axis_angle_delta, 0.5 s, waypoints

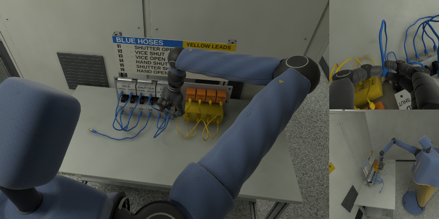R 771 -172 173, 9 12 -99, 44 88 15, 3, tips 0 -15 157, 15 9 162, -15 13 161. Base. Camera -106 -270 1073, 70 10 -71, 14 -99 0

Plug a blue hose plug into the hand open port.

position: 7.9 6.6 -1.5; rotation: 0.15 -0.07 0.99 30.8; gripper: 0.0; thumb: 0.0 1.8 -1.1; index: 0.0 -1.8 -1.2; middle: 0.0 -1.7 -1.0
base: 0.0 0.0 0.0
